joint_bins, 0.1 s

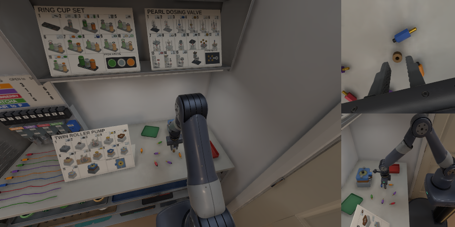R joints -1 50 90 0 40 0, 514 7 45, -1 0 -100, 1 -100 0, 29. Torso joints 586. Base. Camera 26 136 774, 77 -16 -62, -20 -98 0

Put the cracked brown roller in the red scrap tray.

128 131 128 128 125 128 68 128 128 128 128
